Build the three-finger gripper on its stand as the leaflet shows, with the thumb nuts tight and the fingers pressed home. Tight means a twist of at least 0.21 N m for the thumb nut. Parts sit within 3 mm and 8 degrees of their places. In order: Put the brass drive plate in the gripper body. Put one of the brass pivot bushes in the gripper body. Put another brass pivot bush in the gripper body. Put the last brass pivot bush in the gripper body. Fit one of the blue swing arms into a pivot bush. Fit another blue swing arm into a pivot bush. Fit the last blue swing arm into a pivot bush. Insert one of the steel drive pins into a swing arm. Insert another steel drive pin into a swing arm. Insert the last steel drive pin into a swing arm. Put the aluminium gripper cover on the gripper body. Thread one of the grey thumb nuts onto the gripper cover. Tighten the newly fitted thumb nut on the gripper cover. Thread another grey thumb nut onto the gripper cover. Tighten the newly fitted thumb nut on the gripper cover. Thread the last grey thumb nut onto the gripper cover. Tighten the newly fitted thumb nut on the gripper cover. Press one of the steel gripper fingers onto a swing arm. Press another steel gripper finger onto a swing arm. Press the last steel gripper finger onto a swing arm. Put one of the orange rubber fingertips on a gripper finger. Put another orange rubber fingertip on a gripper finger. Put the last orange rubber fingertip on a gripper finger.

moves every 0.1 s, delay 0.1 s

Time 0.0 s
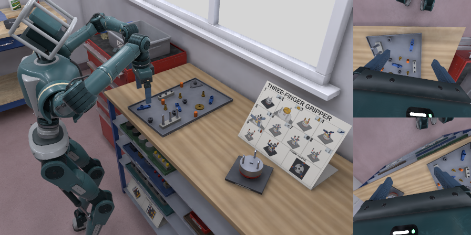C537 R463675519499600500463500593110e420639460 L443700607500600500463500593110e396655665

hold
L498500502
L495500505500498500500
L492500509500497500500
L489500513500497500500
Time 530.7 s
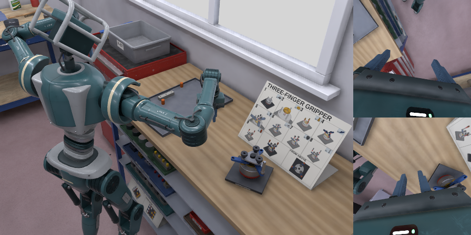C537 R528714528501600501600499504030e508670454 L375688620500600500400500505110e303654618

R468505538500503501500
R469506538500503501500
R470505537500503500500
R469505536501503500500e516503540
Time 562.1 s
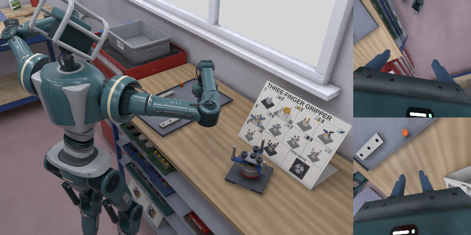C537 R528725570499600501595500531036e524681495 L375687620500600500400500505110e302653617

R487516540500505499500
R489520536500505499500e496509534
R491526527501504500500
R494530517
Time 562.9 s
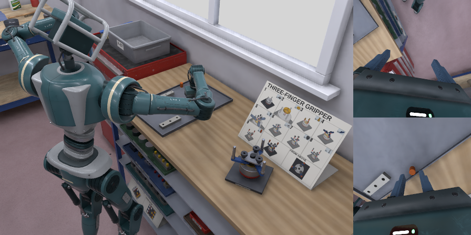C537 R520745592500600501598500521036e522691517 L375687620500600500400500505110e303654617

R500505500
hold
hold
hold
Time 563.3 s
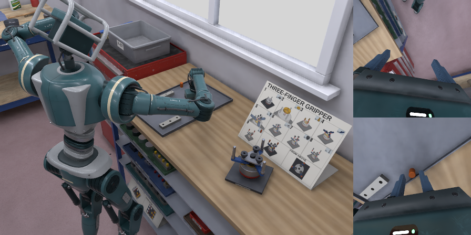C537 R520748592500600502598500521036e522692517 L375688620500600500400500505110e303654617

hold
R500501499
R500503499
R500505499
R500507499
R501508499
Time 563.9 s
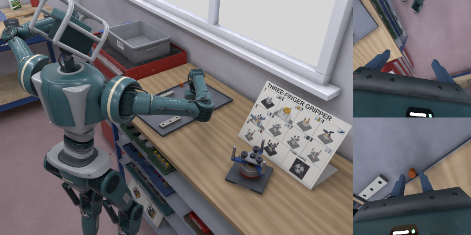C537 R520749592500600502598500521036e522693516 L375688620500600500400500505110e303654617

R501508500
R500507500
R500505500
hold
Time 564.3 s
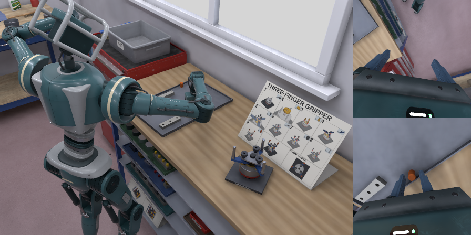C537 R521752591500600502598500521036e521694516 L375688620500600500400500505110e303654617

hold
R500500500500500500464
hold
hold
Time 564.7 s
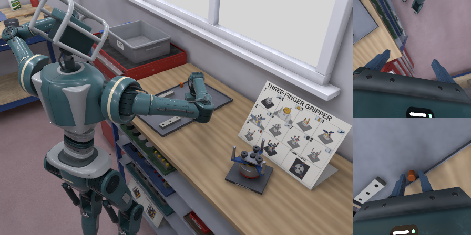C537 R521753591500600502598500521035e521694516 L375688620500600500400500505110e303654617

hold
hold
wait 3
R500496500
R499492500
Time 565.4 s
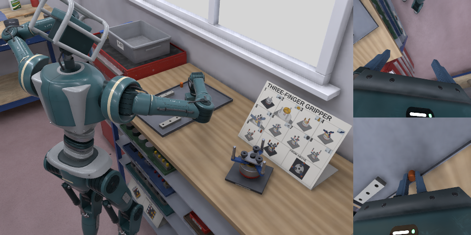C537 R521753591500600502598500521018e521694516 L375688620500600500400500505110e303654617

R499485500
R500478500
R501470501
R500464501
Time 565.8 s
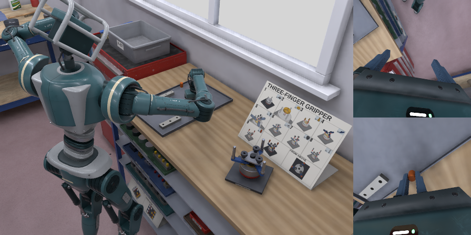C537 R520748591500600502598500521018e522692516 L375688620500600500400500505110e303654617

R501459499
R503456494
R508460484
R514467473
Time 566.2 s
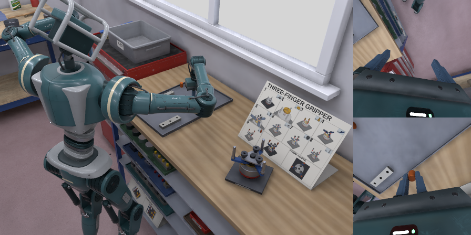C537 R521729591500600502598500521018e523686516 L375688620500600500400500505110e303654617

R518478463
R519486457
R519492456
R519494457
